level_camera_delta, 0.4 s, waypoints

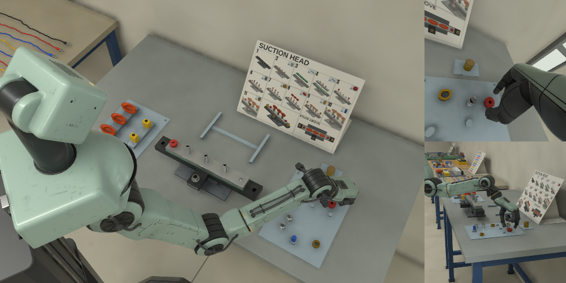R 366 1281 671, 0 100 0, 92 0 40, 24, tips 19 26 149, 20 87 150, 8 52 89, -13 48 80. Base. Camera 1326, -3 81 59, 100 4 0

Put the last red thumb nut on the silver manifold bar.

R499520500500500500492t500506500i500493500m500500500r500500500 B500500500
